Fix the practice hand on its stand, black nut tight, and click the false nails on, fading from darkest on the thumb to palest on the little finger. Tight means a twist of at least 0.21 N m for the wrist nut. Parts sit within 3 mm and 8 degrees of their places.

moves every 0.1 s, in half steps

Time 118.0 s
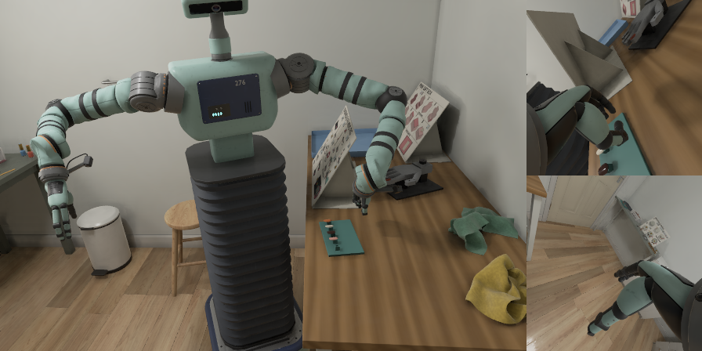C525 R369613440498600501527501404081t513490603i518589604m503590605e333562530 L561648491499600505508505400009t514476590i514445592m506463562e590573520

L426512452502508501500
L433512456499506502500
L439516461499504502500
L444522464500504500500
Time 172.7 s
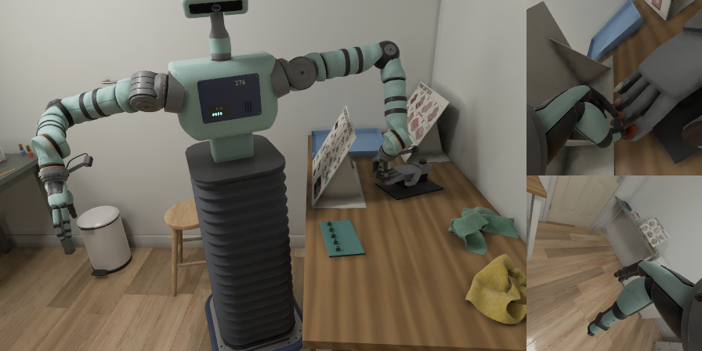C525 R369613440498600501527501404081t513490603i518589604m503590605e333562530 L596650551501600495536495407000t515471591i516456592m506463554e598544564

L500512500
L500516500
L500498500
hold
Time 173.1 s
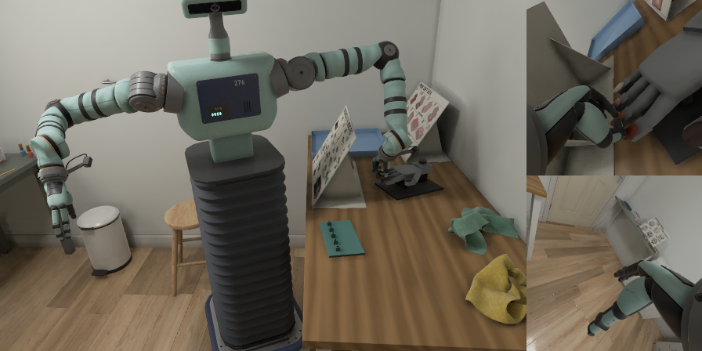C525 R369613440499600501527501404081t513490603i518589604m503590605e333562530 L596650551501600496535496407000t515471591i516456592m506463554e598544564

hold
hold
hold
hold
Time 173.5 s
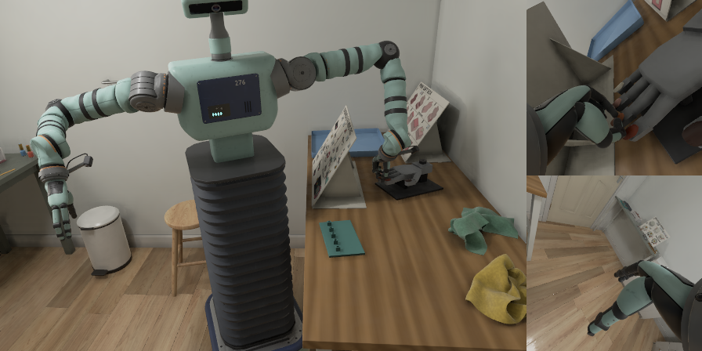C525 R369613440498600501527501404081t513490603i518589604m503590605e333562530 L596650551501600495535495407000t515471591i516456592m506463554e598544565

L500502500
L501504498
hold
hold
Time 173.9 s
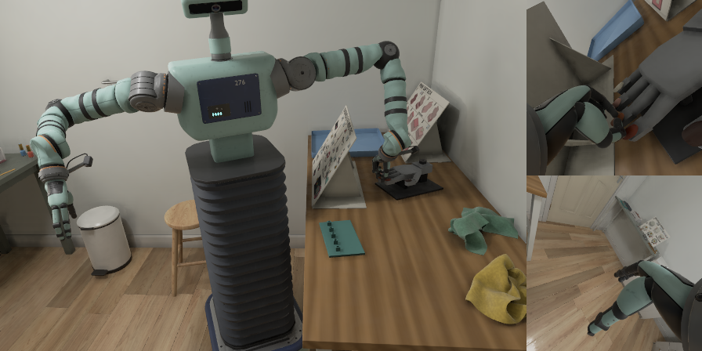C525 R369613440498600501527501404081t513490603i518589604m503590605e333562530 L596650551501600495536495407000t515471591i516456592m506463554e598544564

L500498500500500500500
hold
Lt500495498i501504498
hold
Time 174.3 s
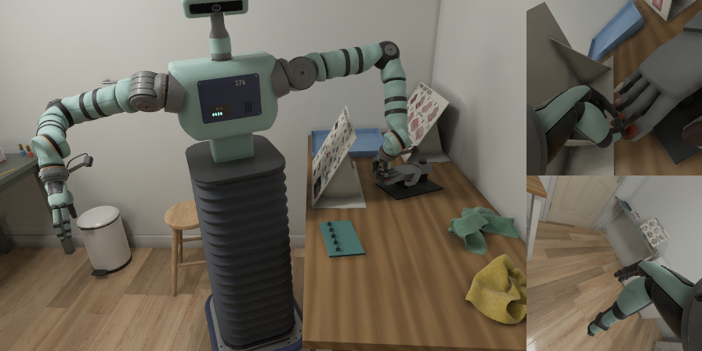C525 R369613440498600501527501404081t513490603i518589604m503590605e333562530 L596650551501600496536496407000t515471591i516456592m506463554e598544564

L500498500500500500500
hold
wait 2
L500498500
hold
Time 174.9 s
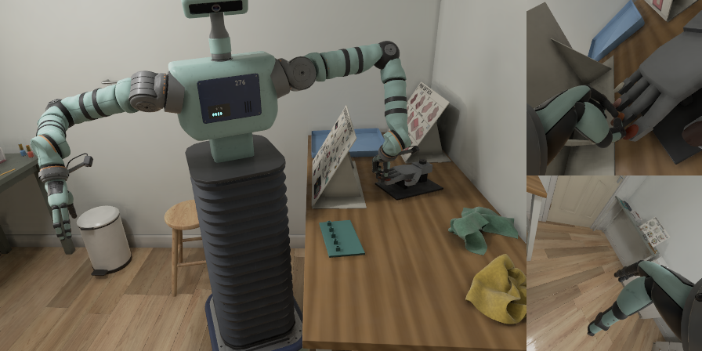C525 R369613440498600501527501404081t513490603i518589604m503590605e333562530 L596650551501600496536496407000t515471591i516456592m506463554e598544564

hold
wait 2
L500502500t500497498i500501498m500500501
L500504500497500500500t500501499i499495499m500500505
Lt500505500i499490500
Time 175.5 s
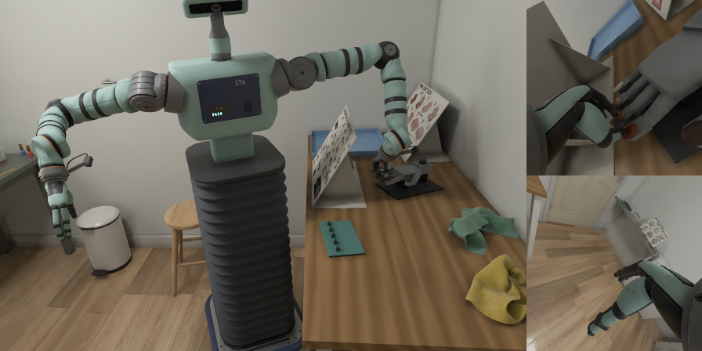C525 R369613440498600501527501404081t513490603i518589604m503590605e333562530 L596650551501600495536495407000t515471590i516455591m506463557e598544564

Lt500506501i498490501m499500505
Lt500506501i498489502m500500502
L498502503t500502500i498490502m500500503
Li498490502m500500502
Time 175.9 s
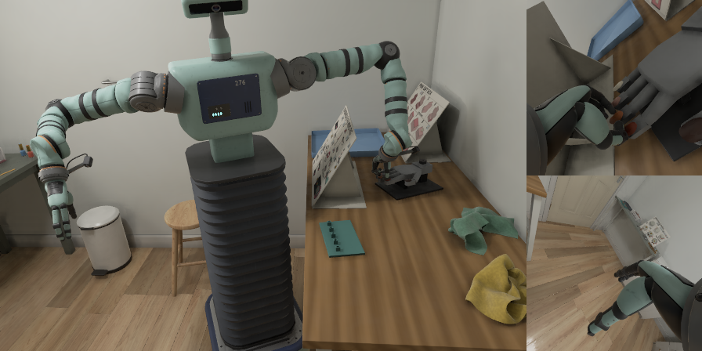C525 R369613440498600501527501404081t513490603i518589604m503590605e333562530 L596650550500600495536495407008t515476591i515448590m506463561e598544564

Li498491502
Li499493502
hold
hold
L499500504i499494503
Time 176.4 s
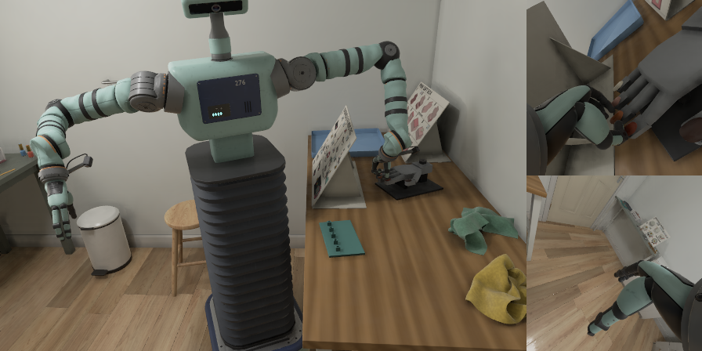C525 R369613440498600501527501404081t513490603i518589604m503590605e333562530 L596650550500600495536495407009t515476591i515445590m505463562e598544564

L499496504
L499490504
L500486503i499496502
L500480500
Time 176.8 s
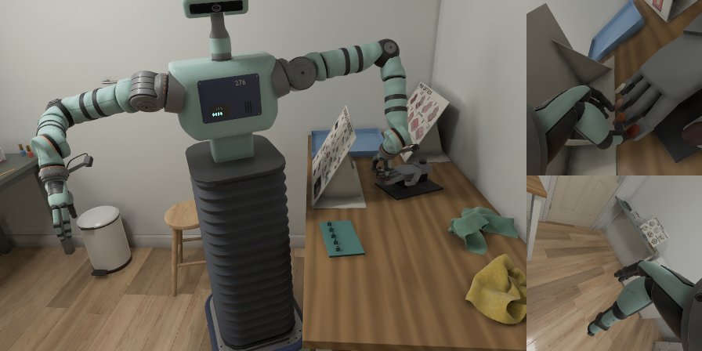C525 R369613440498600501527501404081t513490603i518589604m503590605e333562530 L596648551500600495536495407012t515476591i514440593m505463562e598543565

L498476499i500503499
L500482500i501505499
Li501505499
hold
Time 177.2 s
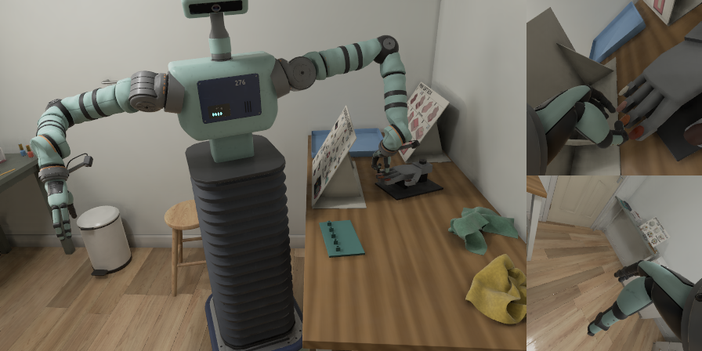C525 R369613440498600501527501404081t513490603i518589604m503590605e333562530 L596645551500600495536495407009t515476591i515445592m505463562e597540565

Li500501499
L500498500500502500500t500499500i500504499
L503500500504510501500t500497500i501506500
L506502499509516502500t500496500
L506500499508512503500i501505500
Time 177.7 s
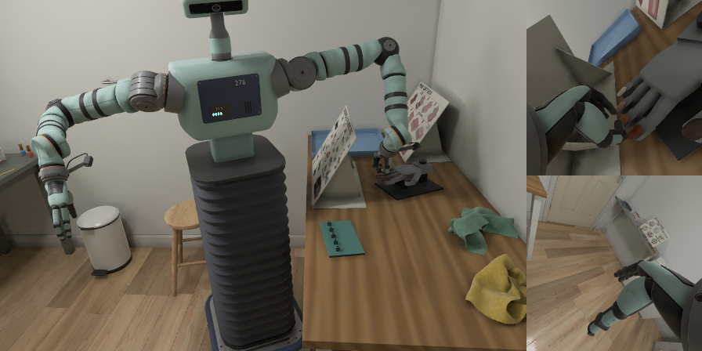C525 R369613440498600501527501404081t513490603i518589604m503590605e333562530 L596646550499600498529498404004t515474591i515450592m505463562e598542565

Li500506500
Lt500498500
Lt500497500i501505499
Lt500496500
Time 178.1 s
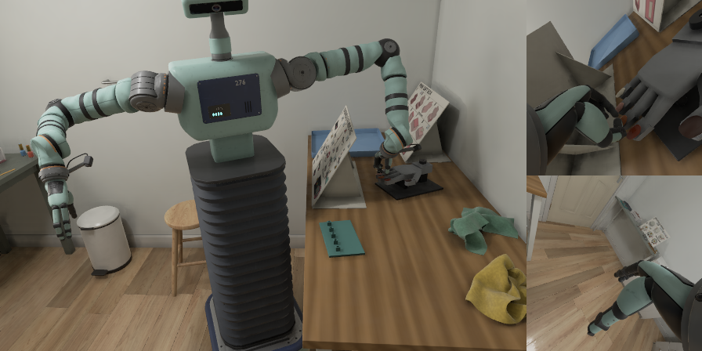C525 R369613440498600501527501404081t513490603i518589604m503590605e333562530 L597646550498600499528500404000t515471591i516455592m505463562e598542564

Lt500496500
L499500502t500495500i500501500
L499504502t500495500
L499508502t500500499
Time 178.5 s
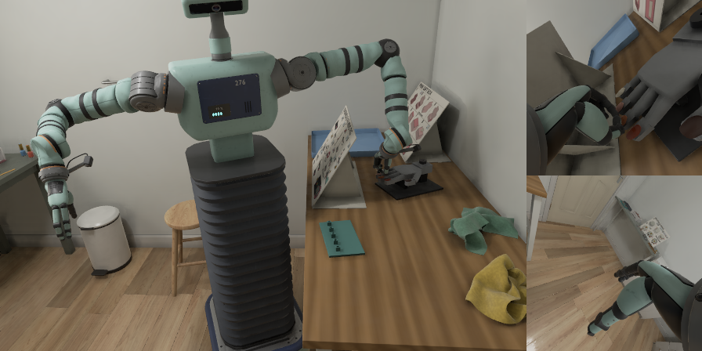C525 R369613440498600501527501404081t513490603i518589604m503590605e333562530 L597647551498600499528500404000t515467591i516457592m505463562e598543564

L499508502t500497498i500504498m500500499
L499508502m500500497
L499508502i501504498
L500508500m500500497
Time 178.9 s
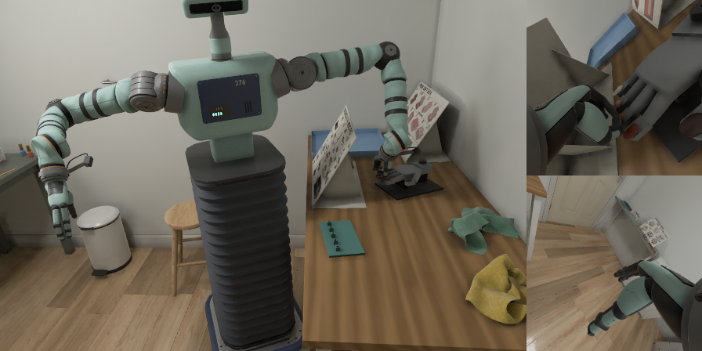C525 R369613440498600501527501404081t513490603i518589604m503590605e333562530 L596649551498600499528500404000t514467591i516458591m505463560e598545564

L500508500m500500497
L500508500
L500496500m500500498
hold
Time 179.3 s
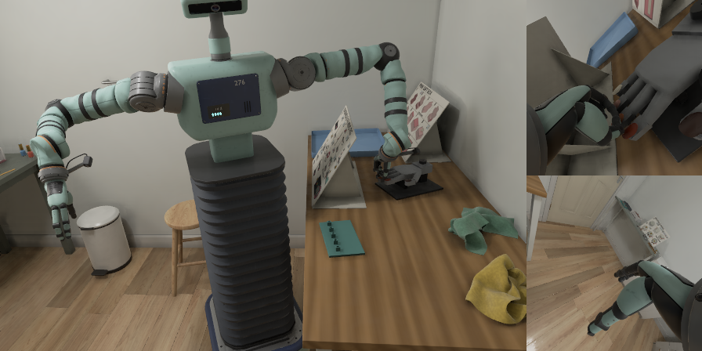C525 R369613440498600501527501404081t513490603i518589604m503590605e333562530 L596649551499600499528500404000t514467590i517458591m505463557e598545564

L502500501
hold
hold
hold
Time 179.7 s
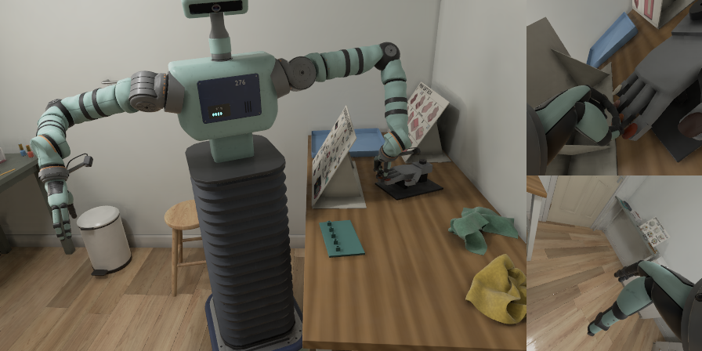C525 R369613440498600501527501404081t513490603i518589604m503590605e333562530 L596649551498600499528500404000t514467590i517458591m505463556e598545564

L500484500
L502468501
L502462501
L499464502
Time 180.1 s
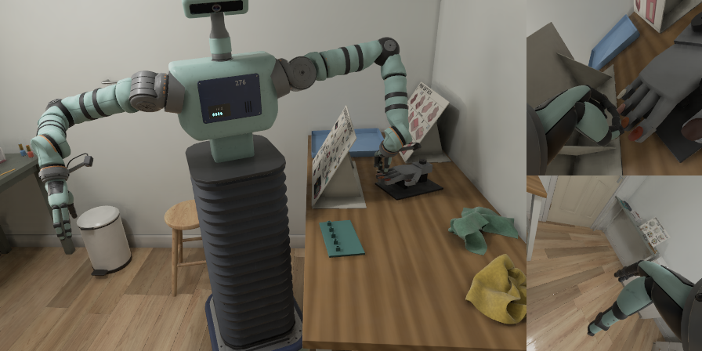C525 R369613440498600501527501404081t513490603i518589604m503590605e333562530 L597644551499600499528500404000t514467591i517458591m505463556e597540565

L497478500
hold
hold
hold
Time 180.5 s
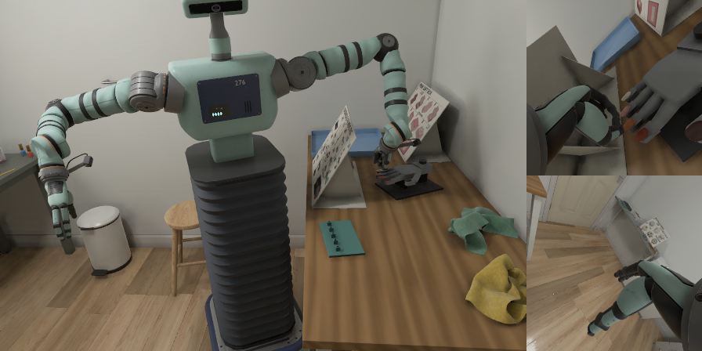C525 R369613440498600501527501404081t513490603i518589604m503590605e333562530 L596642551498600499528500404000t514467591i517458591m505463556e597538565

hold
L500484497t501497499
L499466494t501504506i498494507m500500501
L496446489t500525515i496472515m500500504
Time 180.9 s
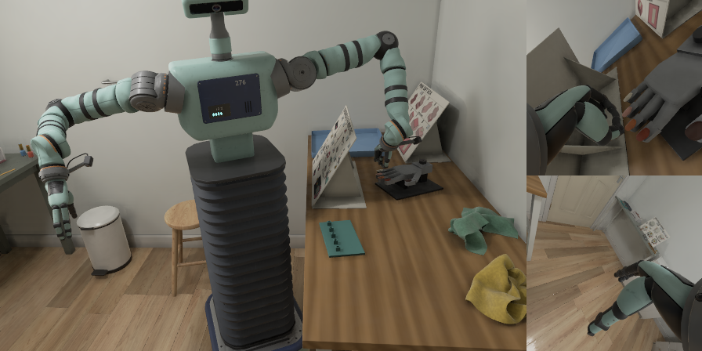C525 R369613440498600501527501404081t513490603i518589604m503590605e333562530 L596638550498600499528500404000t514467592i516457593m505463556e596535566

L493428482t499539512i496456511m500500505
L490418474t499536506m500500505
L485418468500500500500t499523499i500479498
L482424461t499511498i501492498
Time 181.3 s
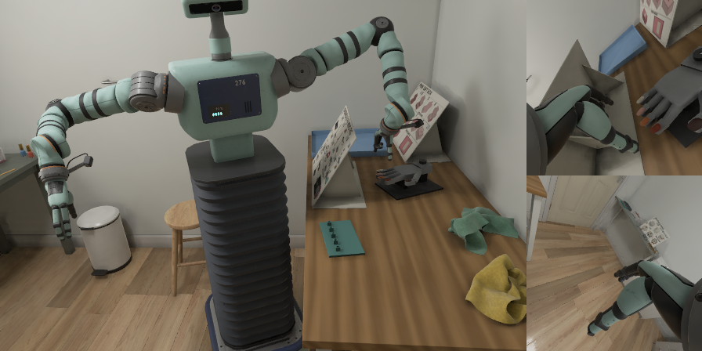C525 R369613440498600501527501404081t513490603i518589604m503590605e333562530 L594621545499600499527499404055t514506604i512414605m505463562e593524568

L483434457
L487452465
L492470478
L496484489
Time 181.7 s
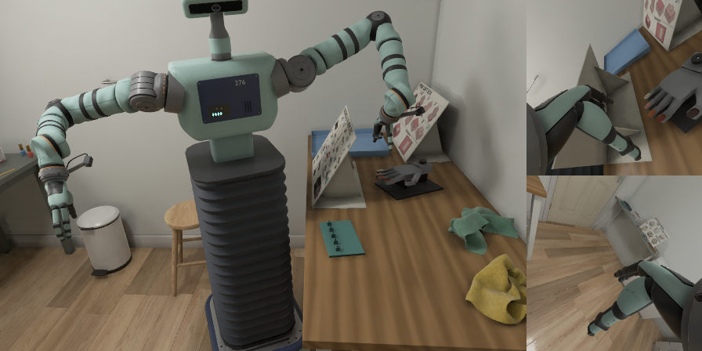C525 R369613440498600501527501404081t513490603i518589604m503590605e333562530 L591611537499600499527499404059t513510603i513414605m505463562e591521568

hold
hold
hold
hold
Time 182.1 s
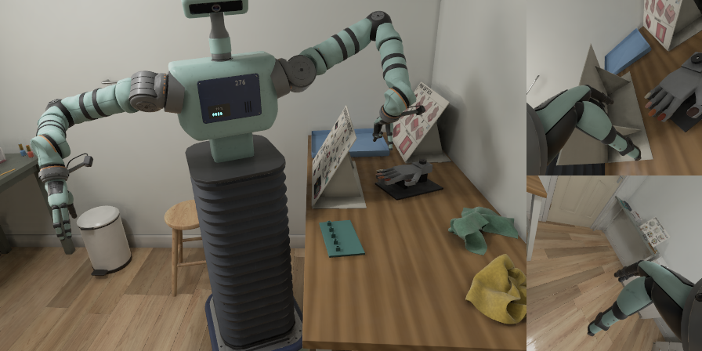C525 R369613440498600501527501404081t513490603i518589604m503590605e333562530 L591610537499600499527499404059t513510603i513414605m505463562e591521568

hold
hold
hold
hold
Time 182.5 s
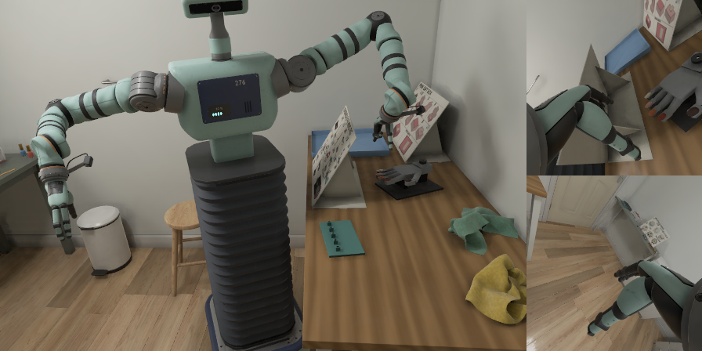C525 R369613440498600501527501404081t513490603i518589604m503590605e333562530 L591610537499600499527499404059t513510603i513414605m505463562e591521568

done
